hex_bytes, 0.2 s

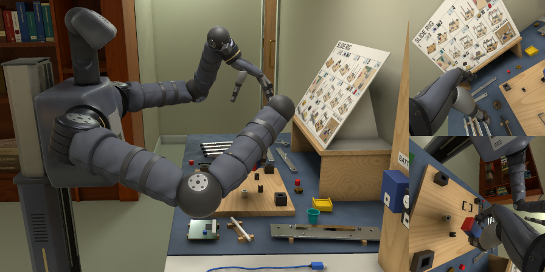R 133 417 1066, 25 88 40, -85 0 53, 29, tips 15 23 124, 24 68 126, 6 67 126, -10 43 56, -22 42 51. L 147 282 1278, 0 100 0, -100 0 -2, 96, tips 15 12 123, 21 -106 124, 4 -106 125, -13 -107 122, -28 -104 102. Base. Camera 1362, -1 30 95, 100 2 0

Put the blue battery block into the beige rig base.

7EC9458667468166A9D95800800800800800800800800800800800800800800800800800800800800800000800800800800800800800800800800800800800800800800800800
